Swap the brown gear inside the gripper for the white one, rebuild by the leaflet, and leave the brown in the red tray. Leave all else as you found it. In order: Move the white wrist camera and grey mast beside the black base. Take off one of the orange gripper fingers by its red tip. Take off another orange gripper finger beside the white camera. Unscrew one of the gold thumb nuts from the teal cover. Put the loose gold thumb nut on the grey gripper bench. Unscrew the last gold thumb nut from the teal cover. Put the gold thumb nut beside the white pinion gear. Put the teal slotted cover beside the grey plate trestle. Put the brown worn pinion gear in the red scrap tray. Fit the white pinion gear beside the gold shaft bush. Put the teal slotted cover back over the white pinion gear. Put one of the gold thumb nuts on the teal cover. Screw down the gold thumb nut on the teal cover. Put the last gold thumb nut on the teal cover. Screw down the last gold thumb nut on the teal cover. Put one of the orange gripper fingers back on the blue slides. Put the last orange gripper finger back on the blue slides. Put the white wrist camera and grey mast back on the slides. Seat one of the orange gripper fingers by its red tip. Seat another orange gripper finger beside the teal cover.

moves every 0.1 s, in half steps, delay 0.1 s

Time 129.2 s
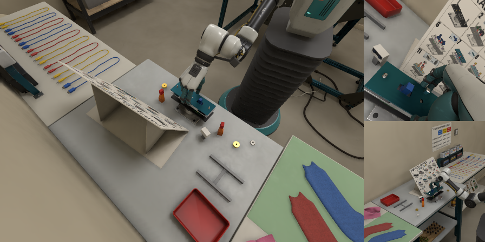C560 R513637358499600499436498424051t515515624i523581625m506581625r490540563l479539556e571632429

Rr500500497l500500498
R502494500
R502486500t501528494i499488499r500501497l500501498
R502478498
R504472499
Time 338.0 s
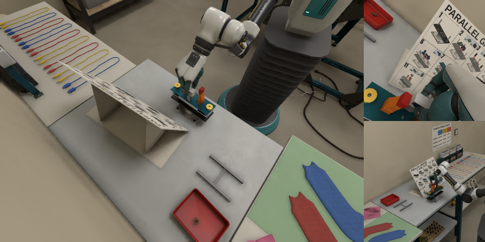C560 R509623354497600498434497425007t515530625i515560626m507545563r490543556l478542551e568622422

R504508501
hold
hold
hold
R502496500t501512497i502489497
Rt500504499i500496499
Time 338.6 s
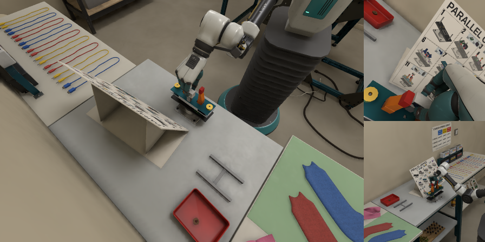C560 R509624354498600498434497425007t515530625i515560626m507545563r490543556l478542551e568623423

Rt500499500i500501500
R502492500t500497500i500503500
R502482500t500495500i499505500
R504468501t500487500i499514499m500498503r500498504l500499502
R508460508t500489500i500511499m500497505l501498505
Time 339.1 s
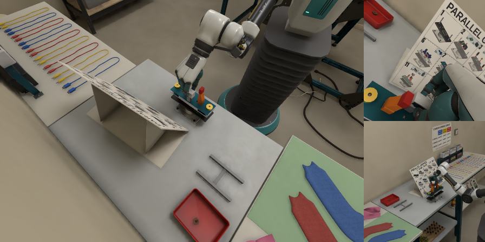C560 R509624354498600498434497425012t515527625i515563626m507545563r490543556l478542551e568622423

R515456516t500499499i500503499m500500506r500498507l500499504
R526454530t500493500i500509500m500500506
R538452543t500482500i500520500m499501506r500500504l500500502
R547456549t500469499i500532499r500500502
R547464549t500475498i501525498r500500502
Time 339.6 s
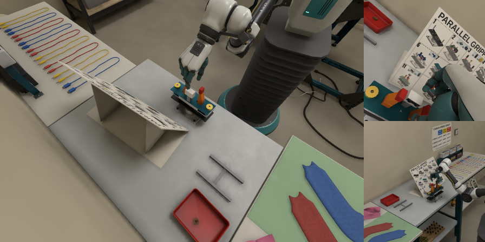C560 R513614359497600498434496425034t515513625i515581626m507543571r490540563l478540556e568621422

R540470542m500500501r500500502l500500502
R530478531
R517486518
hold
hold
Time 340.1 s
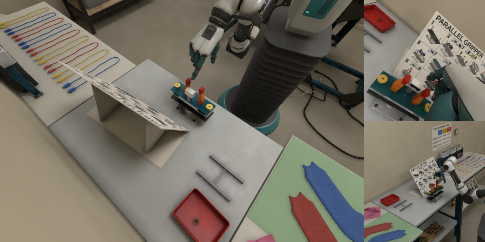C560 R521608368497600498434496425071t515488623i516605624m506543574r490541566l478540559e568623423

R504496501l501499501
hold
R503494495
R500490482
R498492461500500498500t500517502i499489502
R497504438503498497500
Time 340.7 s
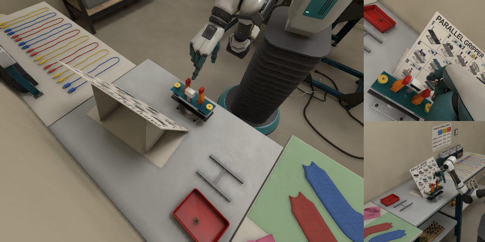C560 R521608367498600498434497425071t515488623i516605624m506543574r490541566l479539560e569622422

R497520428503498497500t500515501i500487501
R498534434502498498500t500510500i500490500
R500538455t500510499i500490499
R501536478t500512500i500490500
R501534494t500511500i500489500
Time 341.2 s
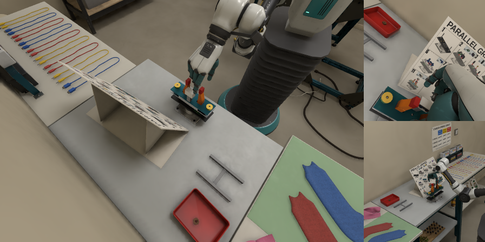C560 R520613352500600500435500424041t515509625i515587626m506543574r490541566l479539560e573617416

R500532500t499500500i500495500
R500524502t500502499i500495499r500500499l500500499
R502510502t500501500i500495500r500499500l500501500
Rl500500501
R504496501t500503500i500496500r500500501l500500501
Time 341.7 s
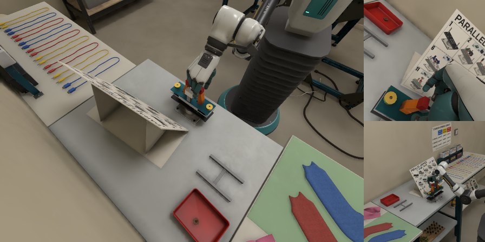C560 R519620351500600500435500424027t515517624i515576625m506543574r490540565l479539559e574621418

Rt500504499i500496499
Rt500504500i500495500
Rt500504500
Ri500497500
R503494503t500504500i500495500
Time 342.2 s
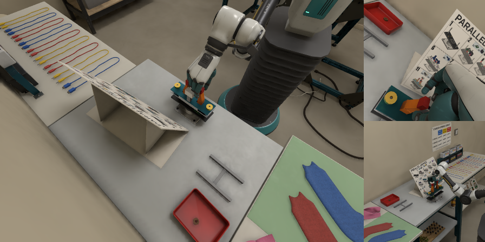C560 R519620351500600500435500424019t515522624i515570625m506543574r490540566l479539560e574622418

R503494505t500504500i500495500
R501494506t500504500
R499496506t500504500i500495500
R496496507t500504500i500495500
R496498507t500504500i500495500
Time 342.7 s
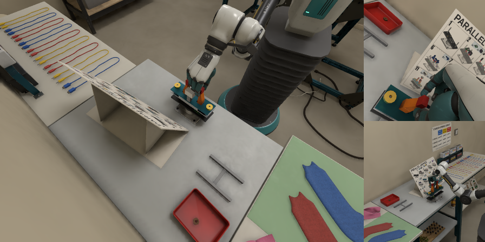C560 R519620352500600500435500424011t515528624i515564626m506543574r490540566l479539560e574622418

Rt500504500i501495500
Rt499500500i500498500
Rt500505499i501494498r500500499l500500499
Rt500510497i501490496m500500497r500500497l501500497
Rt501513496i502488495
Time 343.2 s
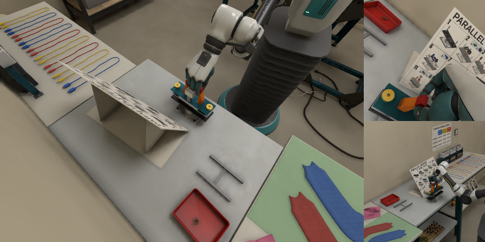C560 R518620353500600500435500424007t515530625i516560626m506543574r490540566l478539560e573622419

Ri502489496m500500497r500500497
R502496502t501513496i502488496m500500497r500500497l501500497
Rt501506498i501494498m500500499r500500499l500500499
Rt500499500i499500500m500500501r500500501l500500501
R504498501t500497500i500502500
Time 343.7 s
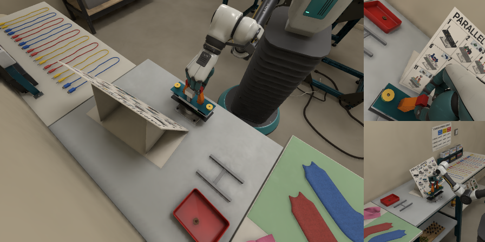C560 R518620353500600500435500424005t515531624i516559625m506544570r490540562l479539556e573622419

Rt500496500i500504500
Rt500490500i500512500m500500501r500500501l500500501
R502496500t500492500i499512500m500500502r500500502l500500501
R502484500t500495500i499508500l500500502
R502468502m500500502
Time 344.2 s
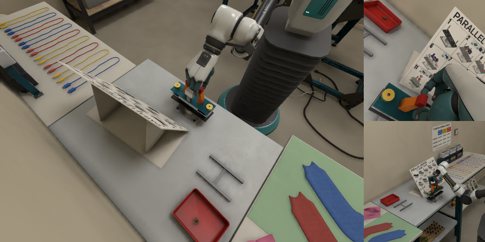C560 R518620353500600500435500424019t515522624i516570625m506544572r490540564l479539558e573622419

R499452506498500498500
R496444509493500492500r500500501
R487444513487500485500
R476452523482500478500
R464466533477500472500
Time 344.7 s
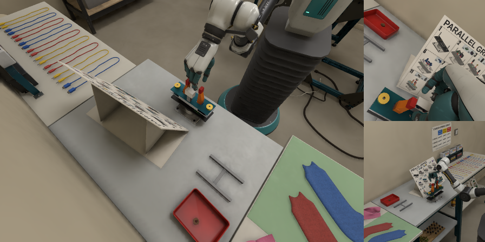C560 R517611354504600496435500424022t515521624i515572625m506543574r490540566l479539560e568617418

R458482542476500470500
R460498542473500472500
R464514541475500472500
R473522531478500477500
R483526521485500482500
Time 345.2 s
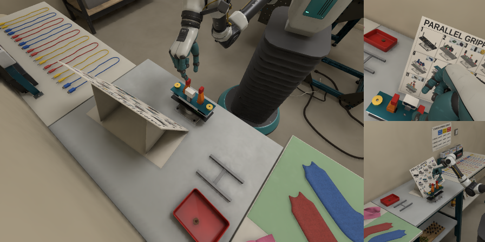C560 R508608362527594477435500424022t515521624i515572625m506543574r490540566l479539560e552617436

R494522509490500490500
hold
hold
hold
hold
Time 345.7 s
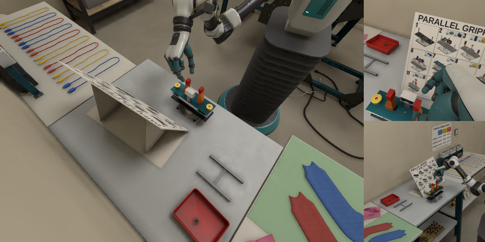C560 R506612364535589470435500424022t515521624i515572625m506543574r490540566l479539560e548619445

R502510500500502500500
R504526499
R506538499
R506540501500502500500
R505540503
R503540503
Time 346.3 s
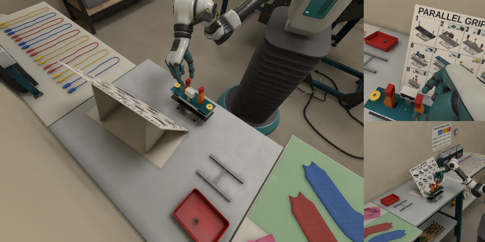C560 R506619364535589470434500425022t515521624i515572625m506543574r490540566l479539560e549622447

R502542500
R500540498
R502536498
R502528500t500505500i500496500
R502516500
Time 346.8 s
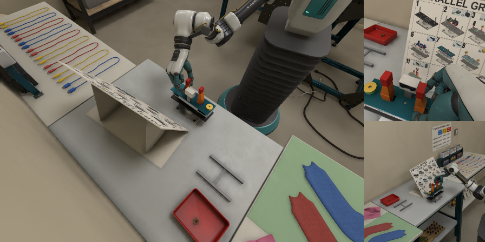C560 R506629364535589470434500425022t515521624i515572625m506543574r490540566l479539560e551627451

R502502500500498502500i500496500
Rt500504500i500496500
R503494503500500500500i500496500
R499494504t500503500i500496500
R497494505t500503500i500496500
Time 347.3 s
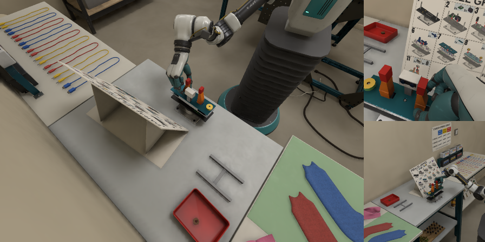C560 R506632364534589470435500424013t515527624i515566625m506543574r490540566l479539560e551628451

R495496505t500504500i500496500
R497496505t500504500i500495500
Rt500501500i500495500
Rt500502499i500497499
Rt500507498i501493498m500500498r500501498l500500498
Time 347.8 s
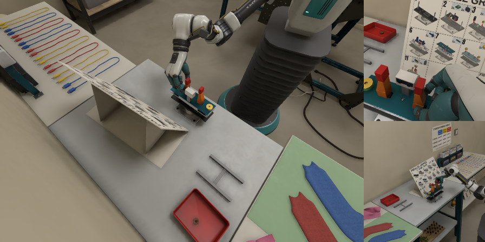C560 R505632365535589470434500425008t515530625i515562626m506544574r490540566l479539560e551627452

Rt501512496i502490496m500500497r500500497
Rt501512497l501500497
Rt501505499i501495499m500500499r500499500l501500500
Rt500499500i499500500m500500502r500500502l500500502
R504496501t500497500i499502500l500500502
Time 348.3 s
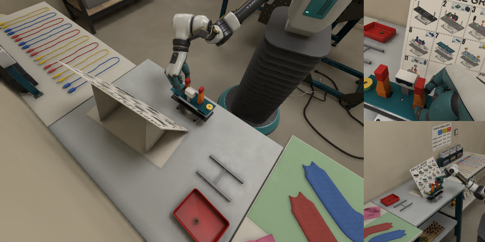C560 R505632365535589470434500425007t515531624i516561625m506544571r491540564l479539557e551627452

Rt500495500i500504500
R501488504t500489500i500512500
R494472511t500492500m500500501
R489454514t500495500i500507500
R492448508
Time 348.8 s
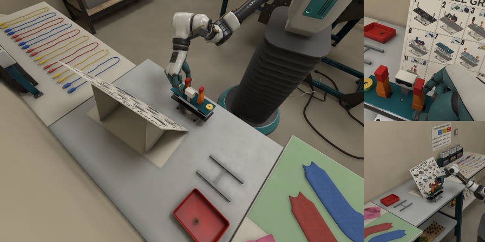C560 R504630366535589470434500425022t515521624i515571626m506544574r490540566l479539559e550626452

R500442502l500500501
R503436503
R508434510
R514438521
R522446540t500488500i500512500
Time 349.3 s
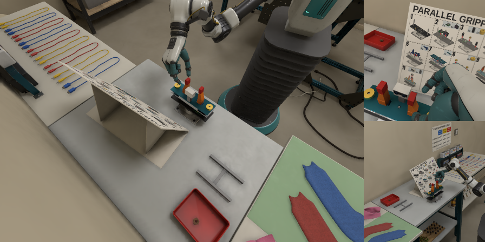C560 R503617367535589470434500425023t515520624i516573626m506544574r490540566l479539560e546620450

R530448560t500476500i500524500
R536454571t500470499i500530498
R537464574
R535474563t500489498i500510498
R528482549
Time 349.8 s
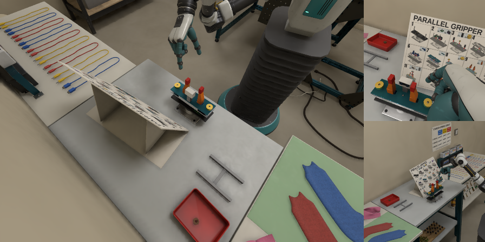C560 R510606380534589470434500425067t515491624i515603624m506544574r490540566l479539560e540617467

R519486533
hold
hold
hold
hold
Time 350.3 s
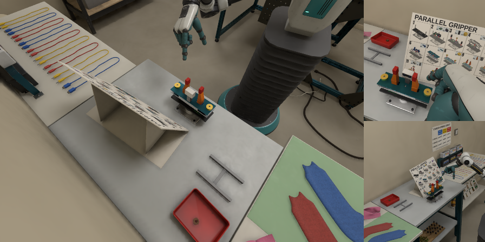C560 R513604388534589470434500425072t515488623i515606624m506544574r490540566l479539560e536610481

hold
hold
hold
hold
hold
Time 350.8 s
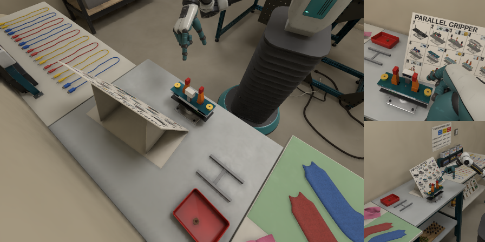C560 R513604387535589470434500425072t515488623i515606624m506544574r490540566l479539560e536610481

hold
hold
hold
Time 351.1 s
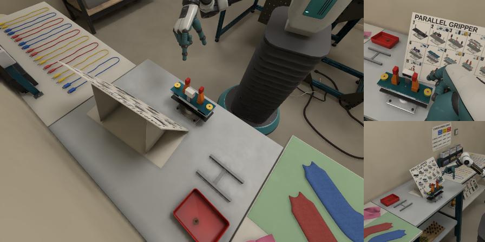C560 R513604387535589470434500425072t515488623i515606624m506544574r490540566l479539560e536610481

hold
hold
hold
hold
hold
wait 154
done
